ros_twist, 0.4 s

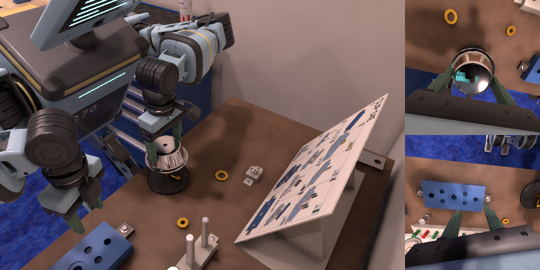R 461 -292 141, 0 0 -100, -29 96 0, 50. L 444 -39 127, 0 0 -100, -1 -100 0, 85. Base. Camera 836 -423 638, -44 61 -66, 81 58 0

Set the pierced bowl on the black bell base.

right_twist: {linear: {x: 0.000, y: 0.000, z: 0.000}, angular: {x: 0.00, y: 0.00, z: 0.00}}
right_gripper: {position: 0.050}
left_twist: {linear: {x: -0.002, y: -0.006, z: -0.074}, angular: {x: 0.00, y: 0.00, z: 0.00}}
left_gripper: {position: 0.076}
cmd_vel: {linear: {x: 0.000, y: 0.000}, angular: {z: 0.000}}
